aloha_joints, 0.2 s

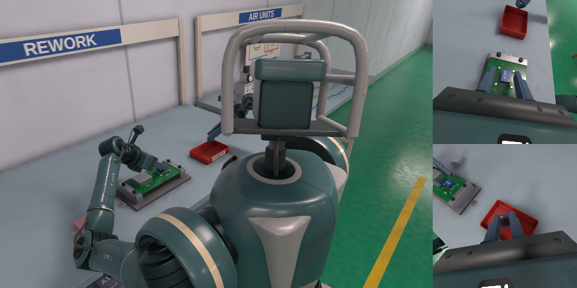R joints 34 60 -13 94 -90 74 -33, 538 -353 90, 52 51 -68, 71 -70 1, 21. L joints 58 6 -43 75 -104 77 -39, 539 -93 72, 4 -77 -64, -100 -6 1, 40. Torso joints 316. Base. Camera -220 422 655, 60 -64 -49, -72 -69 1
[1.012, 0.105, -0.743, 1.309, -1.820, 1.338, -0.679, 0.36, 0.588, 1.045, -0.229, 1.641, -1.575, 1.290, -0.570, 0.19, 0.316, 0.000, 0.000, 0.000]

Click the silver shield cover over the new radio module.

[1.048, 0.139, -0.713, 1.271, -1.799, 1.353, -0.690, 0.44, 0.588, 1.045, -0.230, 1.641, -1.576, 1.290, -0.570, 0.00, 0.316, 0.000, 0.000, 0.000]
